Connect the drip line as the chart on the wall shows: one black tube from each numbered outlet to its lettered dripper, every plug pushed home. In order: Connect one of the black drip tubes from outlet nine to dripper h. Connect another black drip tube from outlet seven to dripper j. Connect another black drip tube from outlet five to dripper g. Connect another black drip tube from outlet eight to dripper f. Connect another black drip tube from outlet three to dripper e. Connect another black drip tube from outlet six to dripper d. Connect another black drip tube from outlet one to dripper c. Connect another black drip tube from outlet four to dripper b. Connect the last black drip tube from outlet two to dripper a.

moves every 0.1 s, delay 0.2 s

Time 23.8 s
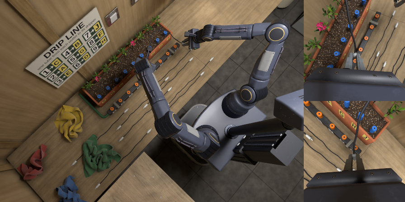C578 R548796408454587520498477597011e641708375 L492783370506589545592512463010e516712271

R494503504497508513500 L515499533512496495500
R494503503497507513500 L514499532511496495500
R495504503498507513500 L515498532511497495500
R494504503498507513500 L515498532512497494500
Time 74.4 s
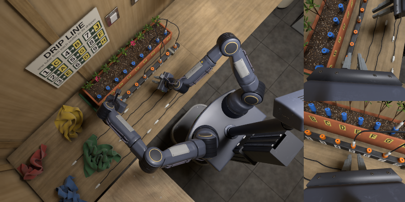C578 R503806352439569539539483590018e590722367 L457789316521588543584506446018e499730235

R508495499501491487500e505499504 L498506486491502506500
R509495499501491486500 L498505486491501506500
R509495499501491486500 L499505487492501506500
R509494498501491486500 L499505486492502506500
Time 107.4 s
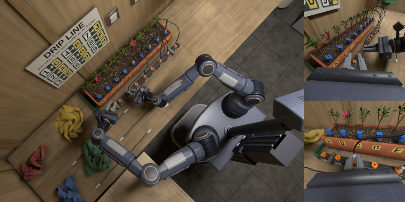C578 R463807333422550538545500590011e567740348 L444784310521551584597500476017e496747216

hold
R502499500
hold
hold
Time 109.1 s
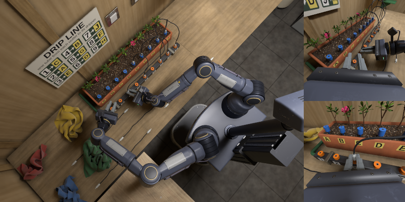C578 R461811334421549538544501590011e565743347 L444784310521551584597500476017e496747216

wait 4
R502503501
R502502502
R502500502
R502499502
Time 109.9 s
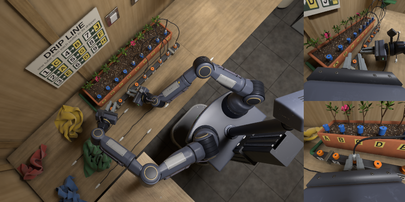C578 R461813333422549538544501590011e565744347 L444784310521551584597500476017e496747216

R502497502
R502496501
hold
hold
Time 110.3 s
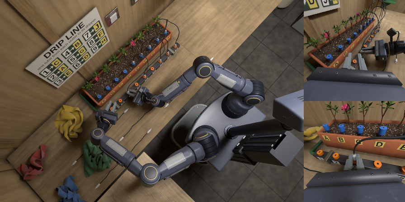C578 R461813334422550538544501590011e565744347 L444784310521551584597500476017e496747216

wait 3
R502497501
R502497502500501500514
R502497502500501500508
hold
hold
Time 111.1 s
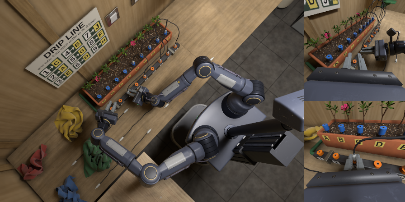C578 R461813334422550538544501590011e565744347 L444784310521551584597500476017e496747216

hold
hold
R508497496 L505499498498501501500
R517493492 L510499496495502503500
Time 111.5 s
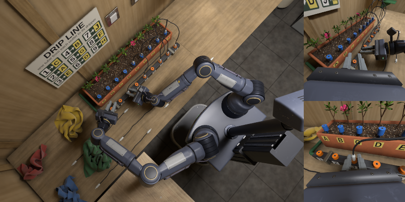C578 R462812334422550538545501589019e565743347 L444784310521551584597500476017e496747216

R527489490501499499500 L514499495491502505500
R533488492501498497500 L517500494489503506500
R538489500501496494500 L519502495488504507500
R541491508501494490500 L521504496488504507500
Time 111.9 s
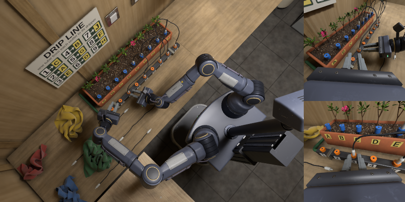C578 R469809331423551538544499590019e567739348 L448784309520559578596503473017e498743216

R542492515502493487500 L523504497488503506500e510481501
R543493519503492486500 L523505497489503506500
R543493521503491485500e534476523 L523505497489503506500
R542492522502491485500 L523505497489503506500
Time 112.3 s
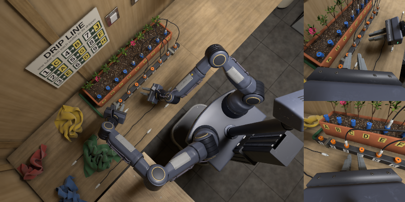C578 R486806334428561533535491593019e577727355 L456786307518573566594506467017e503733216

R542492522502491485500 L523504497488504506500
R543492521503491485500 L523504497488504506500
R542493520503491485500 L522505497489503506500
R542493521502491484500 L522506497489503507500
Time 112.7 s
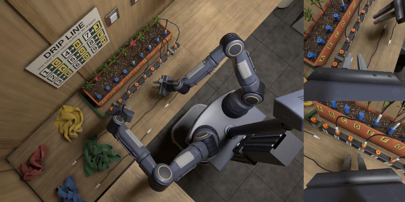C578 R503803343438574526520482596019e592717363 L465789306514584552592509461017e508724217

R542493522502491484500e534491515 L523505497489504507500
R541493522503492485500 L523504498489504506500
R542494523503491485500 L523505498488503506500
R542495523502491485500 L523506498488503506500
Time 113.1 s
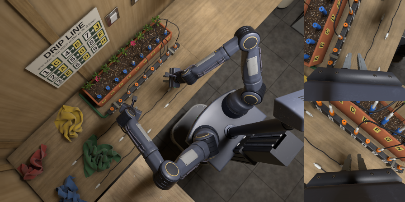C578 R520800352452585522503476597019e607711368 L474791305508592538589511455017e514716221

R543497524502491485500 L524506499489503506500
R542500524503491485500e526499508 L524508500489503506500
R540504522503491485500 L524510502489503506500
R539508521503492485500 L525511505488504506500
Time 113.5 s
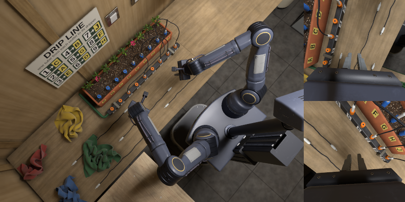C578 R538799361468593521485474595019e620708372 L483794304500598522586511450017e518710226

R539510520503492485500 L526512505488504506500
R539511520502492485500 L527514505489503506500
R540511520502491485500 L527515505489503507500
R541510519503491485500 L526514506489503506500
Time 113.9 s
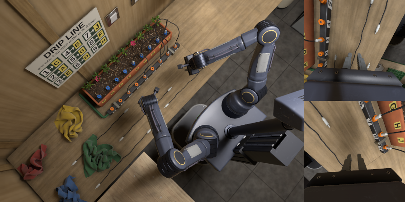C578 R554802370486597522467475591019e628708374 L494799306492600505582509444017e518708233

R541511519503491485500e509503505 L526513506489503506500
R540511520503492485500 L526513506489504506500
R540512520503492485500 L526513506489504506500
R541512520503491485500 L527513506488503506500
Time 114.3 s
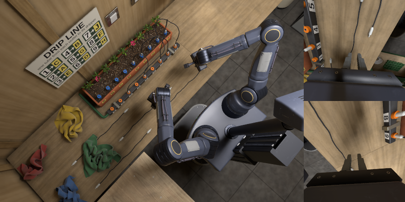C578 R570807378504597524451481585019e633708375 L504806308483598490579507439017e514709244

R540511518503491485500 L526513506489503506500e491514542
R539510517503492486500 L526513506489503506500
R537510516503492486500 L524513505490503506500
R533509517503493487500 L522511504491503505500
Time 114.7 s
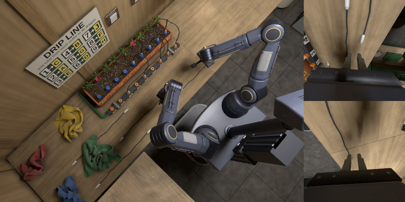C578 R587812387521593530437490577019e636709376 L515811311474593475575504434017e511713260

R528507513502494489500 L518509503492503504500
R520505509501495493500 L514507502494502503500
R512502504501497496500 L508504501497501502500
hold
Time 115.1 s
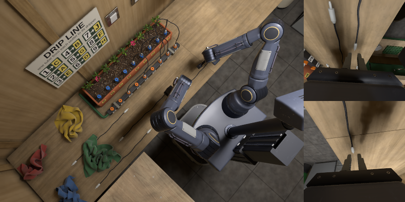C578 R600816393533588535429499571019e636710377 L523816313466587465572500431017e511719277

hold
hold
hold
hold
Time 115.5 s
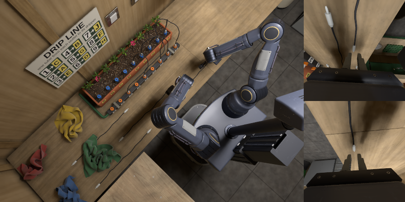C578 R602816394535587536428500569019e637710378 L524817313465586464572500430017e512720280

hold
R500500498
R499500498 L500500498
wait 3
R500502499 L499502499
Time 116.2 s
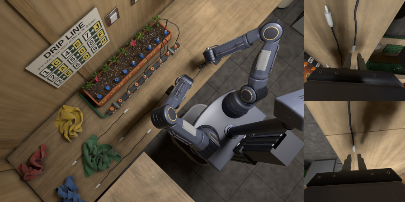C578 R601816393535587536428500569019e636710378 L524817313465586464572500430017e512720280

R500505499 L499506499
R500509498e496509509 L498510499
R499512497 L498512498500499500500
R499515497 L498514498
R499514498 L499514499
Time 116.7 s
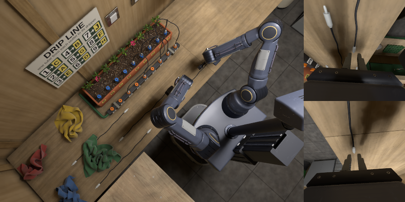C578 R601819393535587536428500569019e635712379 L524819313465586464572500430017e511721281

R500511499 L499511499
R500507499500501500500 L500507499
hold
R500501499
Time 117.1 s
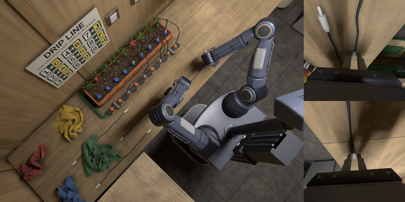C578 R601825393535587536428500569019e632716383 L523825313465586463572500431017e510724284

L500500499
R500499499500500500481 L500500499500500500482
hold
hold
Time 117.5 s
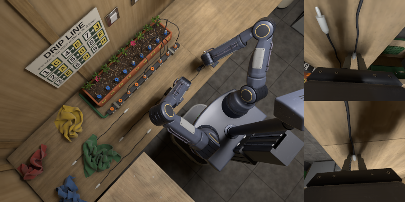C578 R600826393535587536429500570019e631717384 L523826313465586463573500431017e510725284

hold
hold
hold
hold
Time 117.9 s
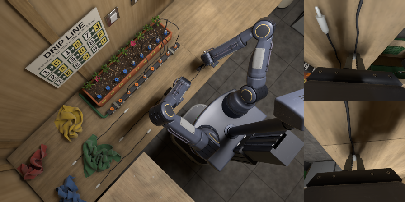C578 R600825393535587536429500570011e631717384 L523826313465586463573500431011e510725284

hold
R498492498500500501500 L501492501501500499500
R495483496500501503500 L501484504502500499500e500493490
R493474494500502504500 L501475506503499498500
R491469493499503505500 L499470508504499498500
R487471491499504507500 L495469508506499497500
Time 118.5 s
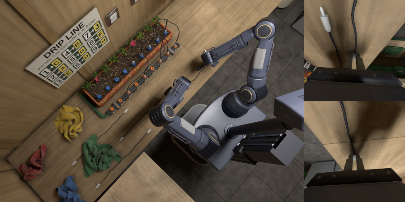C578 R599822392534587535429499570011e633714382 L523823314466587464573500431010e510723282

R484476490499506509500 L491472508507498495500
R481482489499507510500 L487475507509498494500
R480487490499508512500 L486479506510498494500
R479489489498508513500 L485480505510498494500
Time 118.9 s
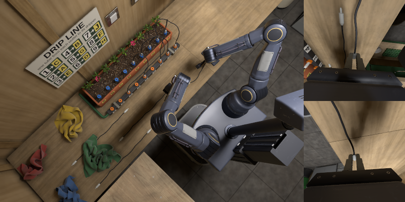C578 R594811389527591533434493574011e638707375 L521811317471591471574502433010e512716273

R479489489498508513500 L485480505510497494500
R478488488498508512500 L484480507510497494500e499496473
R478488488499508512500 L484481507510498494500
R480489488499508513500 L483481506510498494500
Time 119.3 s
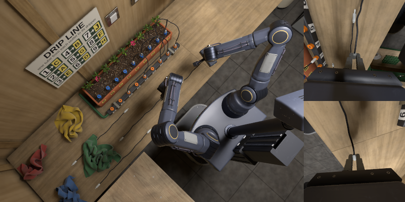C578 R585806385514595528445484582011e641705371 L515802320481597483576504436010e512712260

R481489489498508513500 L483481505510497494500
R481488489498508513500 L483481506511497494500
R480488489498508513500 L483482506510497494500
R479488489499508513500 L483481506510498494500
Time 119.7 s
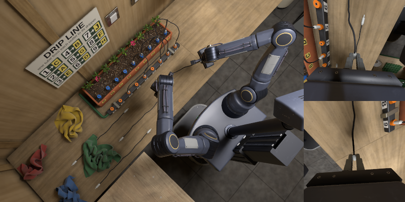C578 R576801380500597525458477588011e643702368 L508794323490599497579506439010e512711250

R479489489499507512500e502499498 L484480506510498494500
R479489489498507513500 L483480506511497494500
R480489489498508513500 L484481506511497494500
R480488488499508513500 L484481506511498494500
